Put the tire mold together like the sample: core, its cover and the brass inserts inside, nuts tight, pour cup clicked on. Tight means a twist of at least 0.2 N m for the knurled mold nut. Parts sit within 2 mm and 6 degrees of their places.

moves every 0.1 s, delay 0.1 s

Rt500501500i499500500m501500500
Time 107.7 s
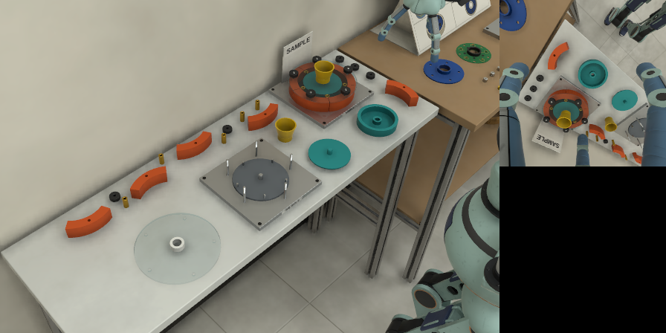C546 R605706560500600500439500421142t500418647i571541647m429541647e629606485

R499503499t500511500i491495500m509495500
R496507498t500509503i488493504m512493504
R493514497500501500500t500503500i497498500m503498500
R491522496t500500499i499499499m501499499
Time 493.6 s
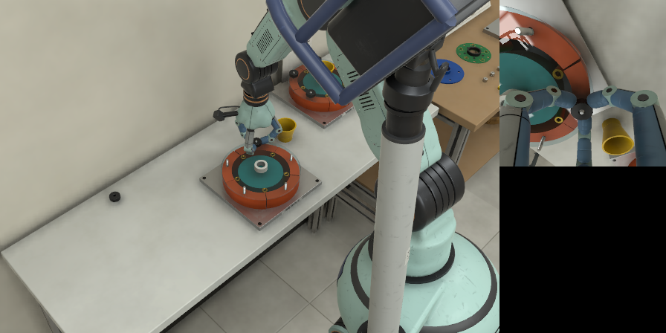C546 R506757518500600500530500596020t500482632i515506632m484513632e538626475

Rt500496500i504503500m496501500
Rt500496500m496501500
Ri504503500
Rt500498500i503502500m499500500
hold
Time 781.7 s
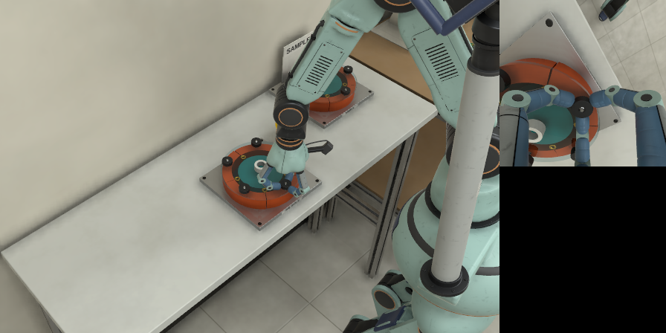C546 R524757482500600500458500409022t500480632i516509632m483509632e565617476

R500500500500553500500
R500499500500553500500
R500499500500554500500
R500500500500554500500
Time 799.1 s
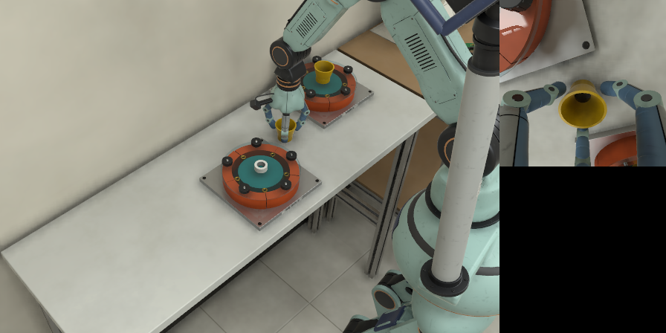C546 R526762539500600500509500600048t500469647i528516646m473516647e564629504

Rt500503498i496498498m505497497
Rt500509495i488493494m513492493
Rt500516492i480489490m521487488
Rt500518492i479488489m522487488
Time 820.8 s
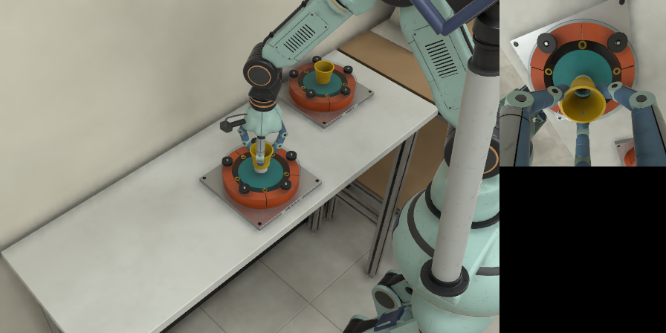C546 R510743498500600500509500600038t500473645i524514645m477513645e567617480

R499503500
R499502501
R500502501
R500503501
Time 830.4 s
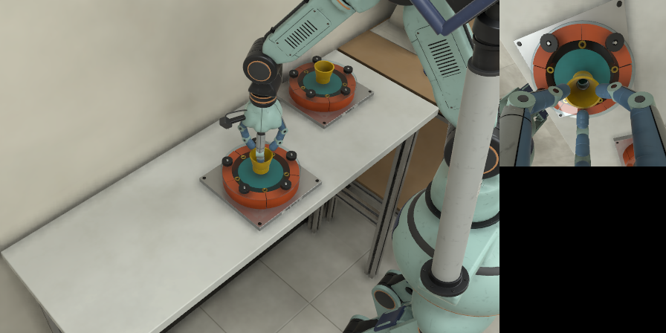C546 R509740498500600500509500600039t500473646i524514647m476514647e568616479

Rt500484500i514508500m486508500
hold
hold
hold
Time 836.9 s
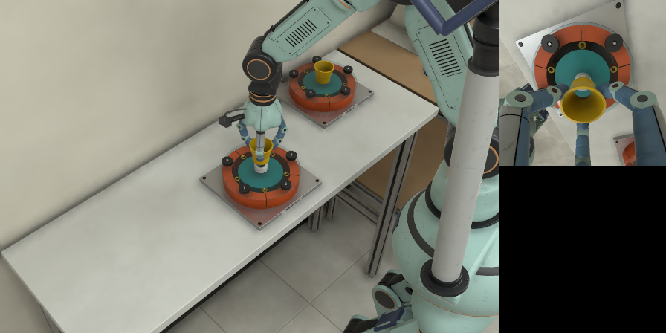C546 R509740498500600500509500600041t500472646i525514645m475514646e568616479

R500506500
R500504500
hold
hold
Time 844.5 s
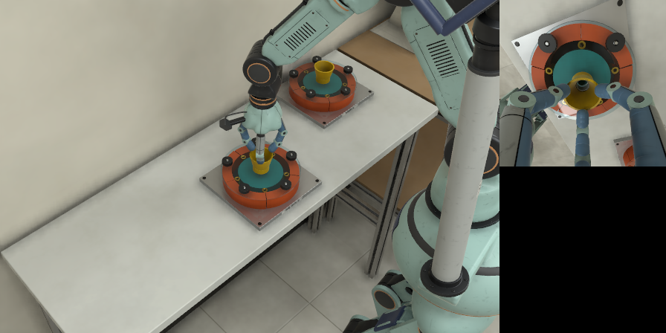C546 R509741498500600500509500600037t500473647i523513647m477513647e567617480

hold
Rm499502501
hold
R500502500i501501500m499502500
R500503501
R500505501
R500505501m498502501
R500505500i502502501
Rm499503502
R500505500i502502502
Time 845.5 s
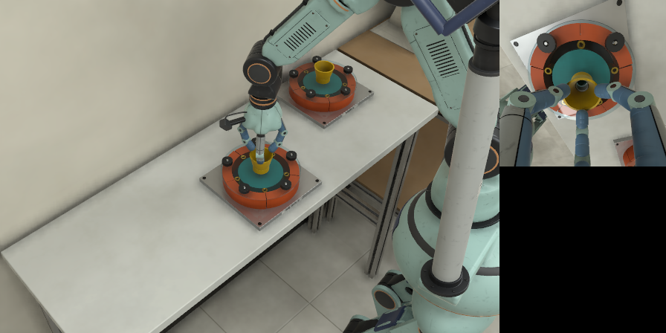C546 R509742498500600500509500600037t500473647i523513646m477513646e567617480

hold
R500503500i502503502m498504502
R500500500
R500498500
R500497500
R500497500i500501500m500499500
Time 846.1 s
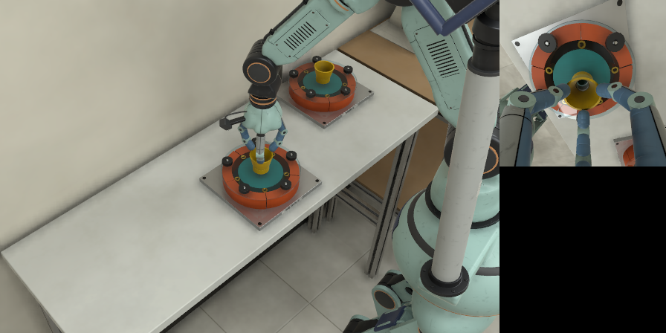C546 R509741498500600500509500600041t500473647i525515648m476516648e567616480

Ri499499499m501498499
Ri499498499
Ri499498499
Rt500497500i502501500m498501500
Rt500485500i512507500m487507500
hold
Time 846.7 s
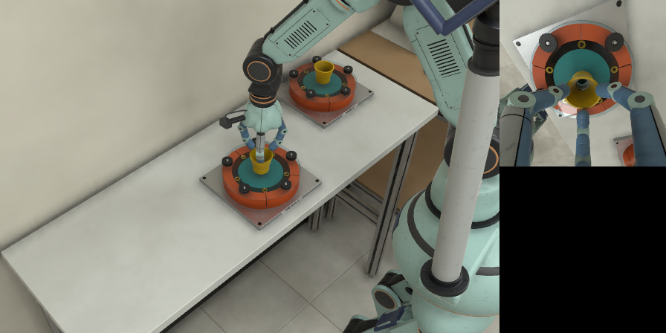C546 R509740498500600500509500600040t500472647i524514647m476514647e568616480

hold
hold
hold
hold
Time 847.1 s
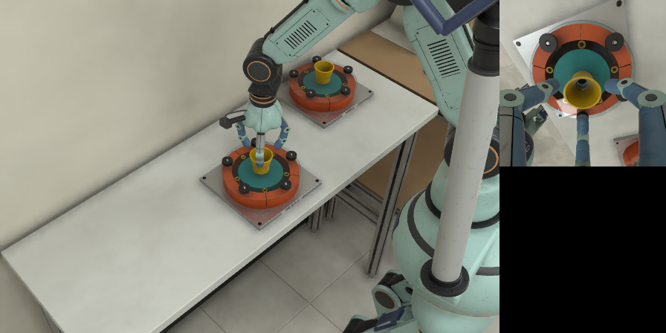C546 R509740498500600500509500600068t500458647i536521647m464521647e568616480

hold
R500502500
R500504500
R500506500
R500508500
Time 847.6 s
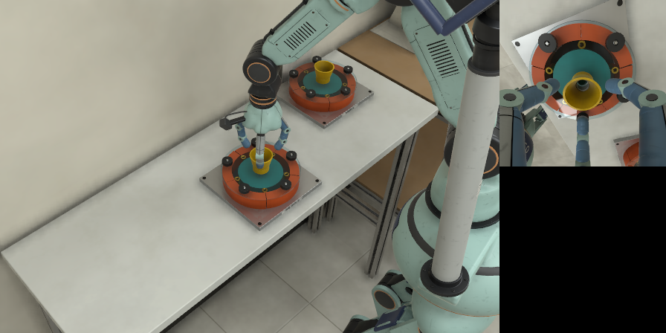C546 R509742498500600500509500600068t500458647i536521647m463521647e567616480

R500509500
R500508500
R500507501
R500505501
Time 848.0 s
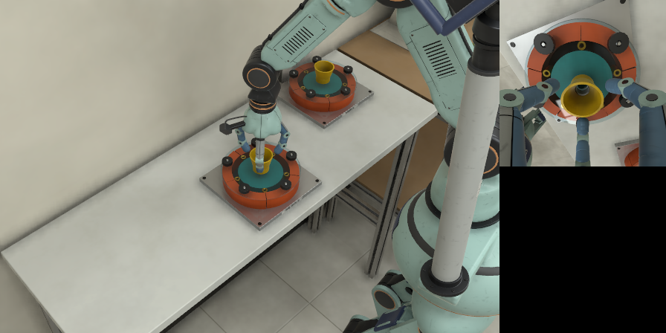C546 R509745498500600500509500600068t500458647i536521647m463521647e565618480

R500503500
hold
hold
Rt500504500i497498500m503498500
Rt500512500i489494500m511494500
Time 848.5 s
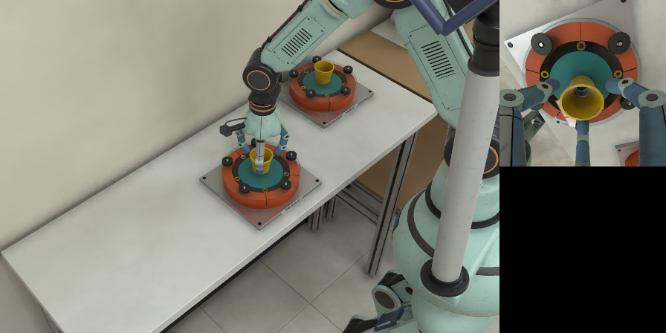C546 R509746498500600500509500600068t500458647i536521647m463521647e564619481

Rt500512500i489494500m511494500
Rt500512500i489494500m511493500
Rt500501499i499499499m501499499
Ri501500499
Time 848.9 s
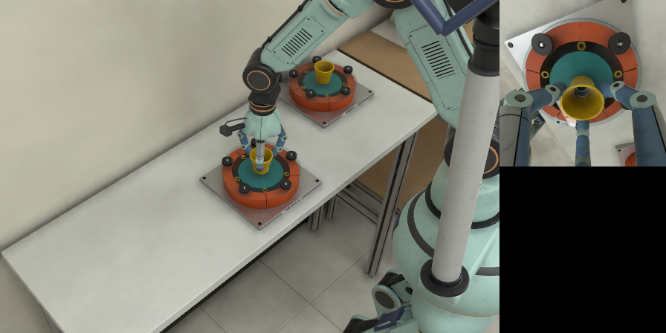C546 R509746498500600500509500600046t500468648i526516647m473516648e564619481

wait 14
Rt500502500i499499500m501499500
R500500500t500503500i498499500m502499500
R500500499
Rt500503499i498499499
Rt500503499i497498499m502498499
hold
hold
hold
hold
hold
R501499499
hold
R500500500
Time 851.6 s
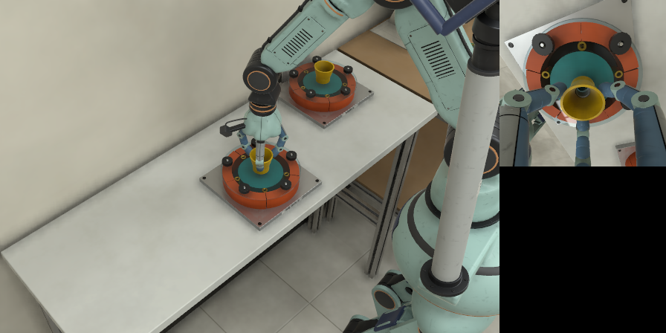C546 R509746498500600500509500600047t500468646i527516646m473516646e565618481

R500500500
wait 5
Rt500506499i493495498m506496499
Rt500507498i492495497m508495498
hold
Ri492495497
hold
hold
hold
R500499500
hold
R500498500
R500498499
hold
R500498499
hold
R500497499
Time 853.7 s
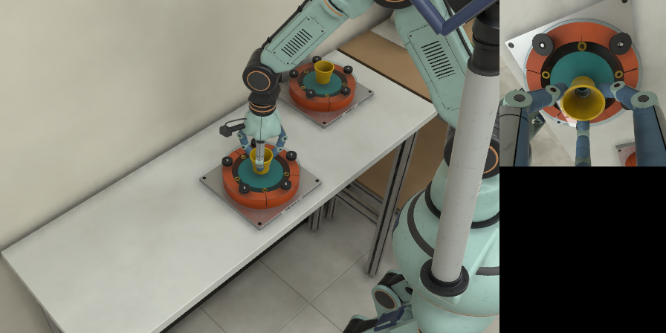C546 R509746498500600500509500600046t500469646i526516646m473516646e564618481

hold
hold
hold
R501500500
hold
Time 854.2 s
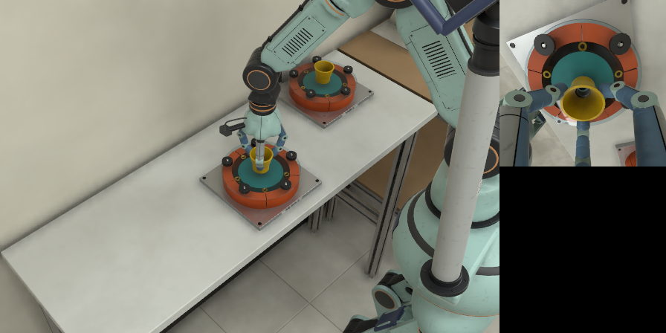C546 R509746498500600500509500600045t500469646i526516646m473516646e565618480

hold
hold
R500499500
R500498500
R500497500
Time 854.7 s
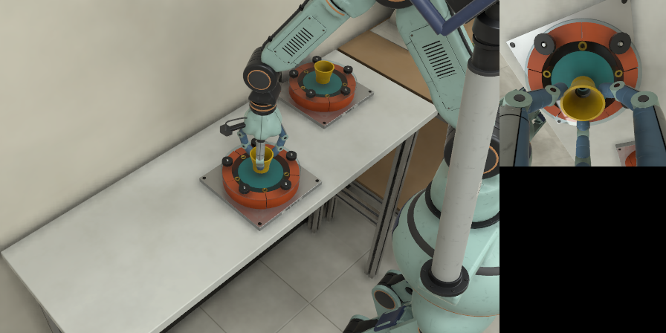C546 R509745498500600500509500600045t500469646i526516646m473516646e565618480

R501496500
R501495500
R500494500
R499495500
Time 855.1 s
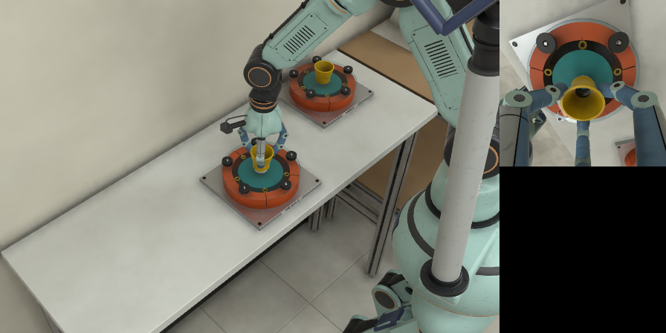C546 R510744498500600500509500600045t500469646i526516646m473516646e566617480

R500497501
R500498501m508495497
R500497500
hold
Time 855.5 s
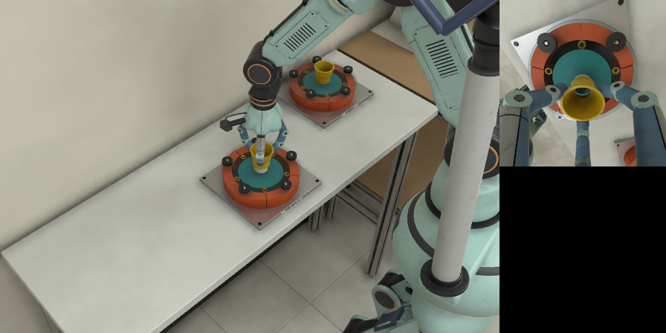C546 R510742498500600500509500600045t500469646i526516646m473516646e567617480

hold
hold
R500501500
R499502500
R499503500
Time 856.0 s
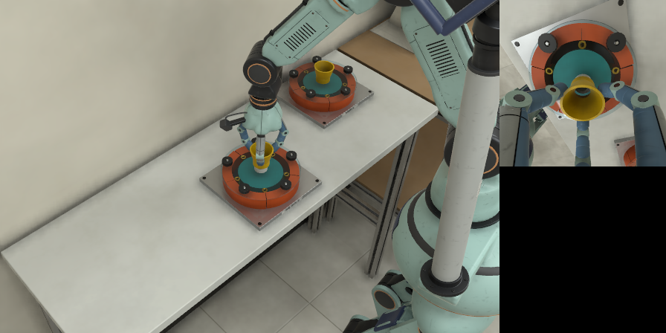C546 R509742498500600500509500600045t500469646i526516646m474516646e567617480

R500503500
R501504500
R500504500
R500504500
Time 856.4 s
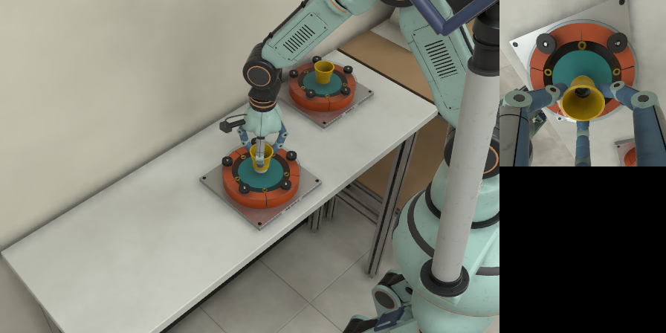C546 R509744498500600500509500600045t500469646i526516646m474516646e566617480

R500503500
R500503500
R500503501
R500503501
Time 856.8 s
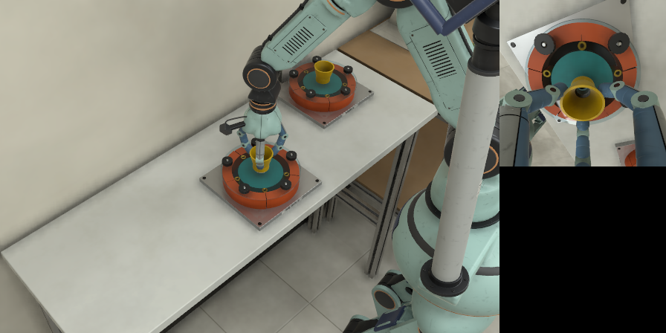C546 R509745498500600500509500600045t500469646i526516646m474516646e565618480

R500503501
R500503500
hold
hold
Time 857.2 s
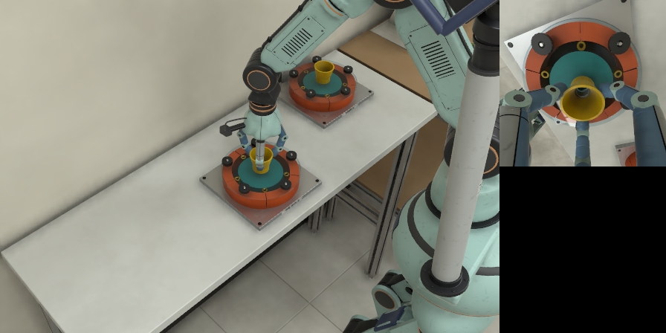C546 R509746498500600500509500600045t500469646i526515646m474515646e564619481

hold
Rt500503499i496498499m504498499
Rt500501500i499500500m501500500
Rt500498500i502501500m498501500
Rt500496500i504502500m496502500
Rt500489500i509505500m491505500
Rt500490500i509505500m491505500
R501500500
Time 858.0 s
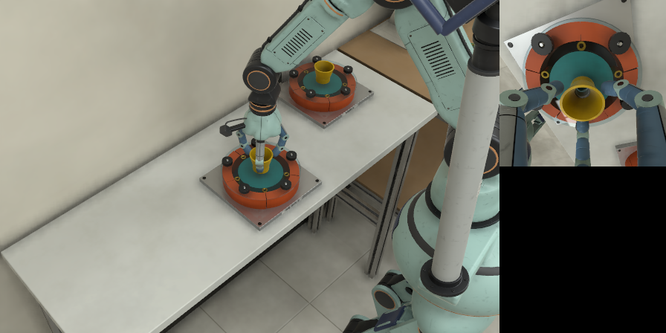C546 R509746498500600500509500600060t500461647i532519646m468519646e564619481

hold
R500500500
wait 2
R500499500
R500497500
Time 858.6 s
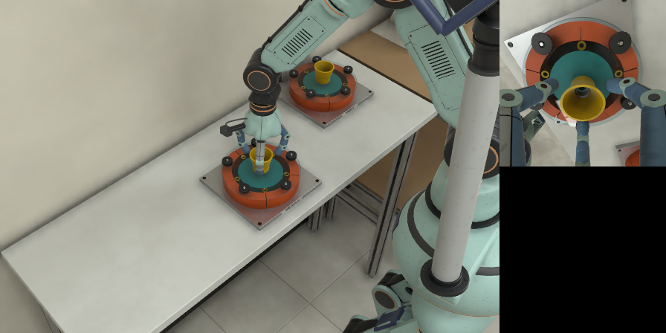C546 R510746498500600500509500600070t500457646i537521646m463522646e565619481

R499495500
R499492500
R500490500
R500490500
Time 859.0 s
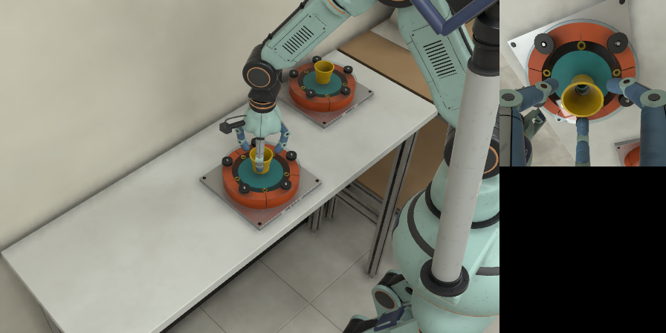C546 R509744498500600500509500600070t500457646i537521646m463522646e566618480

R500491500
R500493500
R500495500
hold
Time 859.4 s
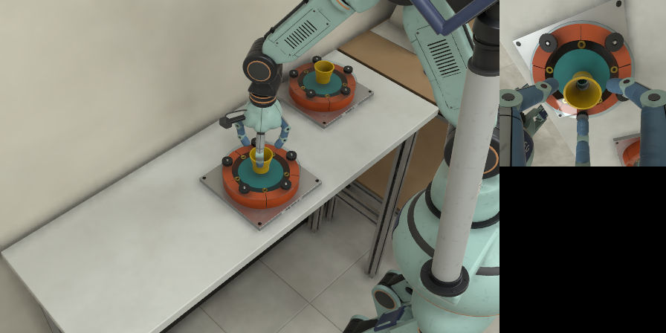C546 R509740498500600500509500600070t500457646i537521646m463522646e568616480

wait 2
Rt500512500i490494500m510494500
R500499501
Rt500512500i490494500m510494500
Rt500503499i496498499m504498499
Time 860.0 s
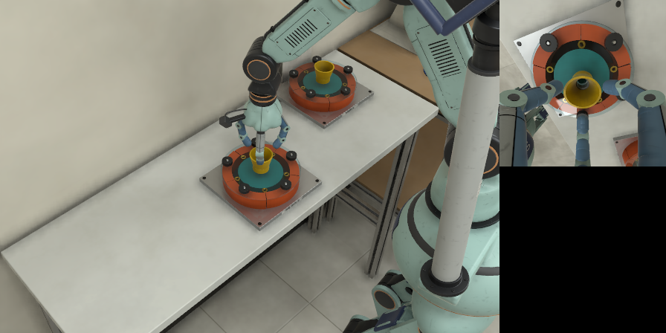C546 R509740498500600500509500600054t500466647i531518646m469518646e568616479

Rt500513496i484491494m516491494
Rt500503499i496498499m504498499
Rt500513496i485491494m515491494
Rt500496502i505503503m495502503
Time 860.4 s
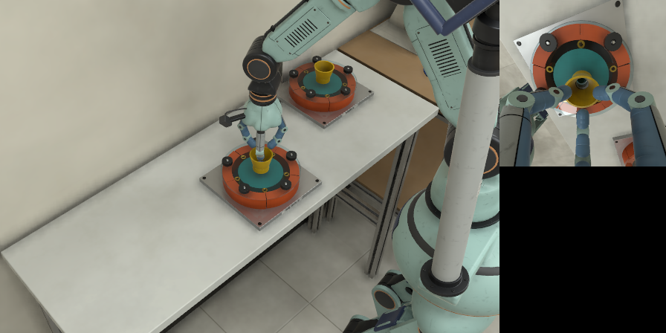C546 R509739498500600500509500600029t500476644i519511643m481511643e568616479

Rt500506499i493496498m507496498
R500501500t500494503i508504504m492505504
R500502499t500496502
R500502499i507504503m493504503
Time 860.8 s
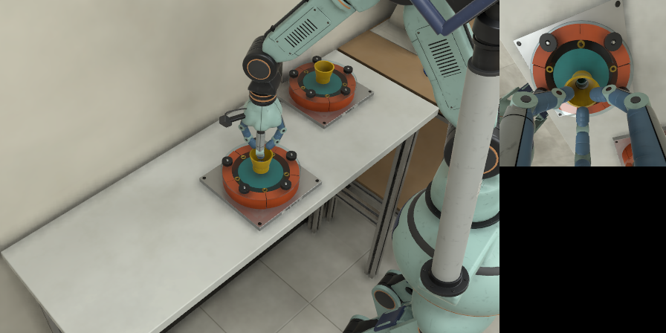C546 R509740498500600500509500600023t500479645i516510644m484510644e568616479

R500502499
R501503500
R501503500
R500502500
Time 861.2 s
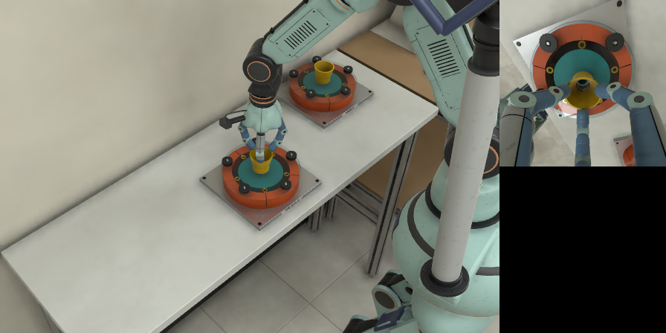C546 R509741498500600500509500600037t500473647i523513646m477513647e568616480

R500502500
R500503500
R500503500
R500503500
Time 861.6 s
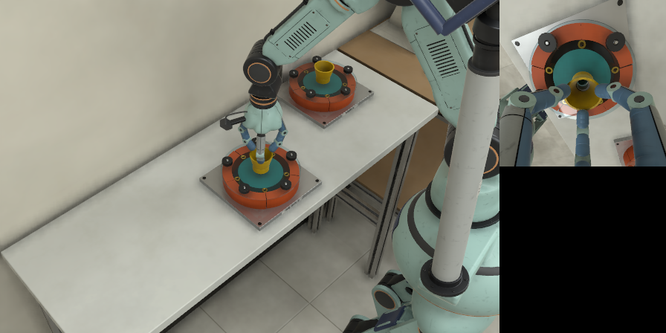C546 R510742498500600500509500600037t500473647i523513646m477513646e567616480

R500504500
R501505500
R501506500i501501501
R500507500
Ri501502501m500502501
Rm500502502
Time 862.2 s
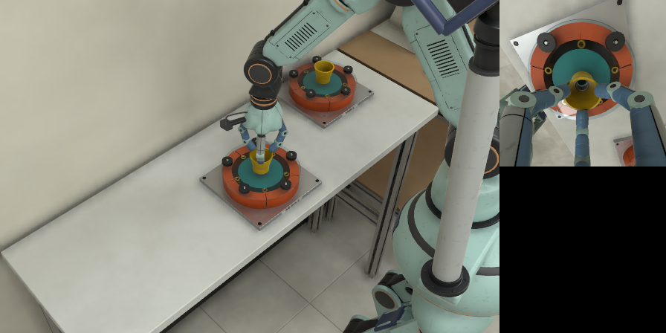C546 R510742498500600500509500600037t500473647i523512646m477513646e567617480

Ri501502502
hold
Ri501503502
Rm499503502
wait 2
R500505500
R500502500i502503502
R500500499i502503502m499503502
R500498499i502503502
R500497499
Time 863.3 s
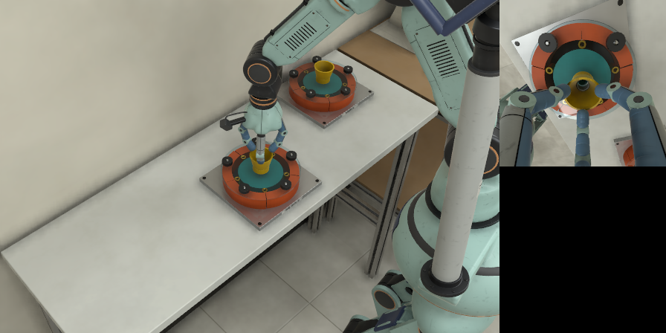C546 R510741498500600500509500600037t500473647i523514647m477514647e567616480

R500497500i501500500m500499500
Ri499498499m500498499
Ri499498498
hold
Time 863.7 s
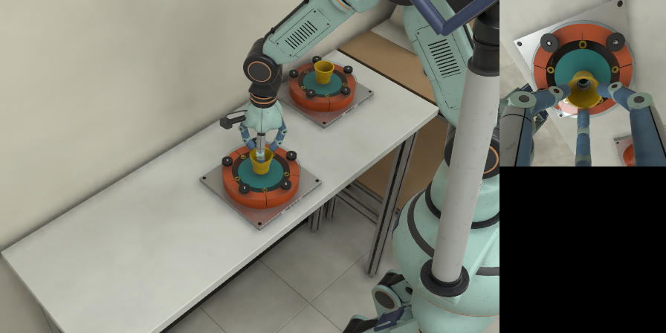C546 R510740498500600500509500600038t500473647i524514647m476514647e568616479

Rm500500499
Rt500494500i504502500m496502499
Rt500485500i513507500m487507500
Rt500486500m488507500
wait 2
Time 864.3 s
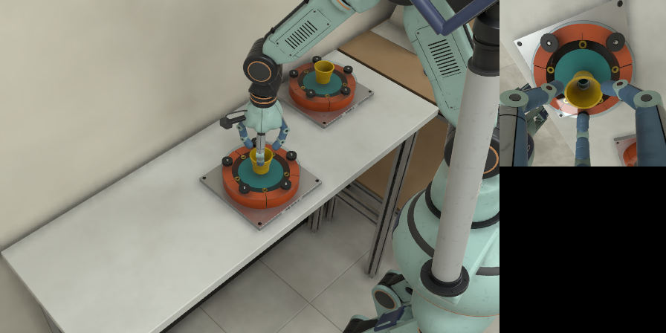C546 R510740498500600500509500600060t500461647i533519647m467519647e568616479

hold
hold
R500501500
R499503500
R499505500
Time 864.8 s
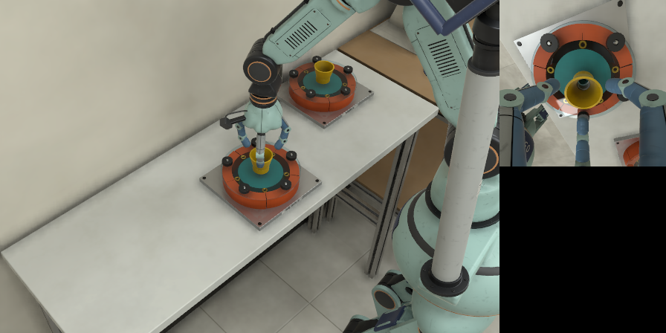C546 R510741498500600500509500600067t500458647i536521647m464521647e568616479

R499506500
R500508500
R501509500
R501509500
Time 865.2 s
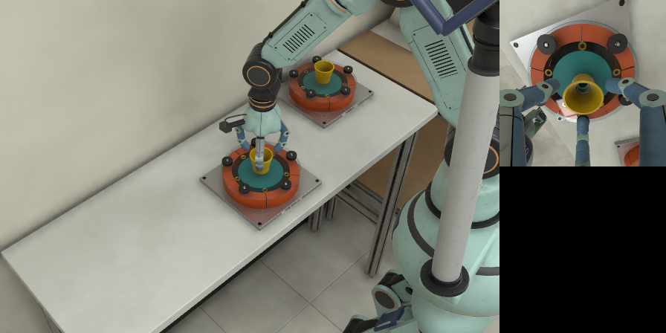C546 R509744498500600500509500600067t500458647i536521647m464521647e566617480

R500508500
R500505500
R501503500
hold
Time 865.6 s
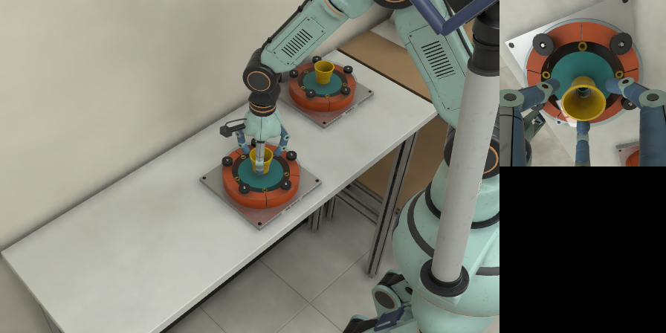C546 R509746498500600500509500600067t500458647i536521647m464521647e564618481

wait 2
Rt500512500i490494500m510494500
hold
Rt500513500i489494500m511494500
Rt500502499i497499499m503499499
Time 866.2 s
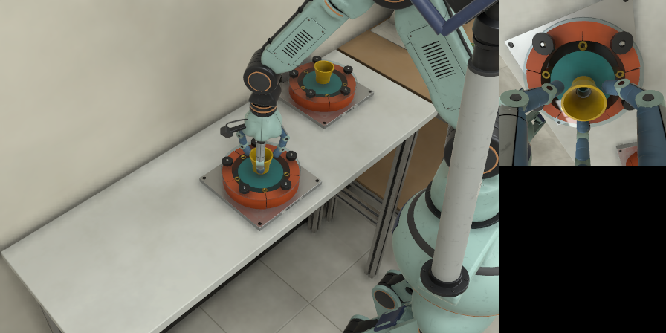C546 R510747498500600500509500600052t500467647i530517647m470517647e564619481

Rt500501499i498499499m501499499
hold
hold
Rm501500500
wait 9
Ri498498499
hold
hold
hold
hold
hold
R500499500
Rm501499500
hold
hold
R500499500m501499499
hold
hold
R500498500
hold
hold
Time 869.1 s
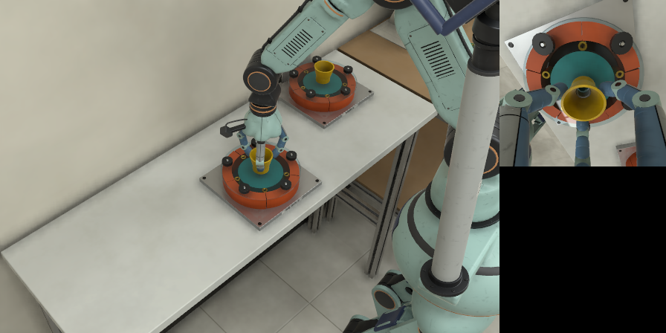C546 R510747498500600500509500600047t500469646i528516646m473515646e564619481

hold
R500498500
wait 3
Rt500501500i499500500m501500500
R500499500t500501500i501500500m501500500
Rt500498500i502501500m498501500
Rt500496500i504502500m496502500
Rt500488500i509505500m490506500
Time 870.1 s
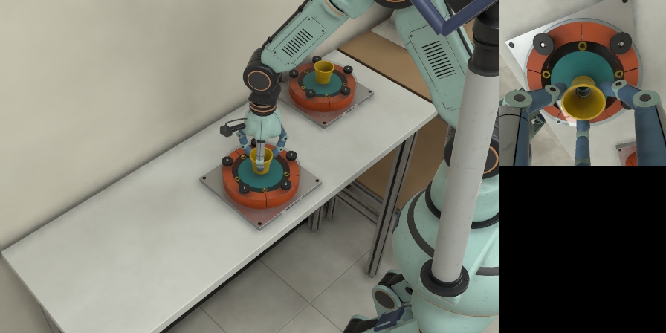C546 R509746498500600500509500600049t500468647i530516647m472516646e565618481

Rt500480500i516509500m484510500
Ri513508500
hold
Rm496502500
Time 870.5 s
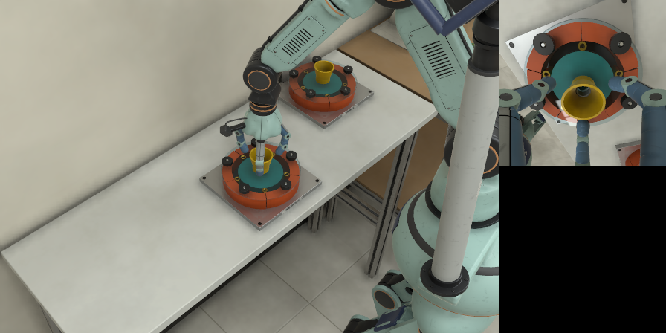C546 R509746498500600500509500600082t500450647i543524647m458524647e565618481

hold
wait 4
R500498500
R500496500
R500493500
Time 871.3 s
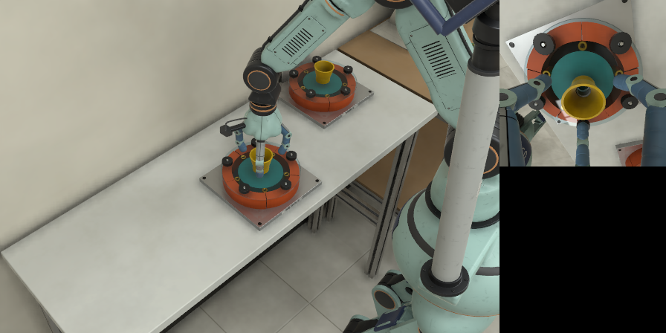C546 R510746498500600500509500600089t500447647i545526647m455526647e565618481

R501490500
R502486500
R503483499
R505479498
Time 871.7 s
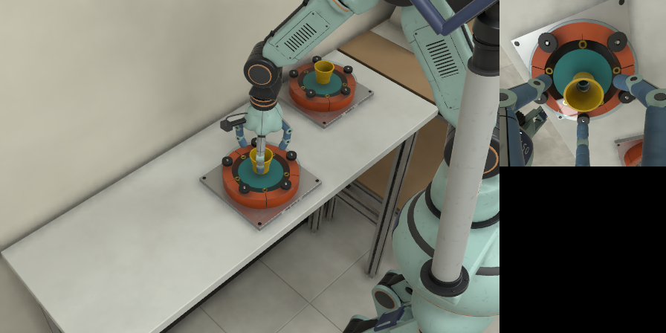C546 R510741498500600500509500600089t500447647i545526647m454526647e568616480

R508477496
R512474494
R516472494
R518472495
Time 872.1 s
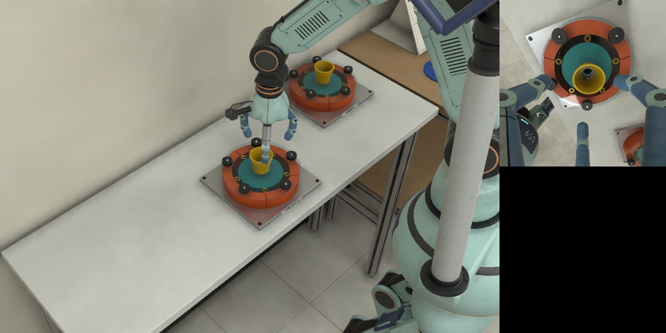C546 R513733496500600500509500600089t500447647i545526647m454526647e576611477

R518475497
R515480498
R511485498
R508490498
